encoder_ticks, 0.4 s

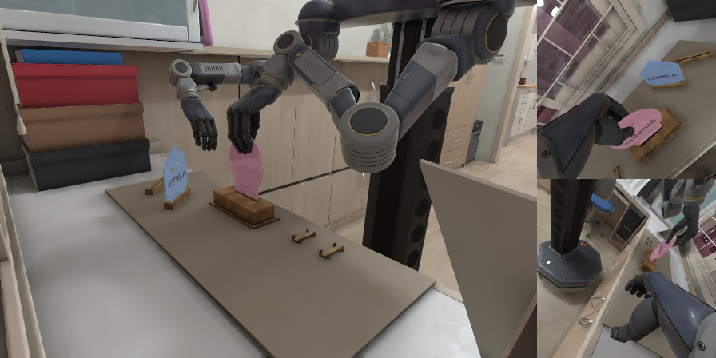R joints 85 73 -87 80 109 -96 -99, 364 -393 102, 1 0 -100, -10 100 0, 74, tips 15 2 124, 21 91 125, 4 91 125, -12 91 122, -27 90 109. L joints -6 56 -67 103 15 -114 69, 409 -68 161, 4 8 -100, -100 8 -3, 0, tips 16 -40 125, 22 -55 125, 4 -53 125, -12 -51 121, -28 -54 108. Torso joints 523. Base. Camera 770 542 328, -54 -78 -32, -82 57 2
3012,2882,1053,2963,3294,961,924,74,15,2,124,21,91,125,4,91,125,-12,91,122,-27,90,109,1978,2691,1290,3224,2224,748,2835,0,16,-40,125,22,-55,125,4,-53,125,-12,-51,121,-28,-54,108,523,0,0,2048

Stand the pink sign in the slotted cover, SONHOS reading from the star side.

3012,2882,1053,2963,3294,961,924,74,15,2,124,21,91,125,4,91,125,-12,92,122,-28,93,108,1980,2711,1274,3212,2253,742,2861,0,15,-59,117,21,-43,120,4,-45,121,-12,-50,121,-28,-54,108,523,0,0,2048
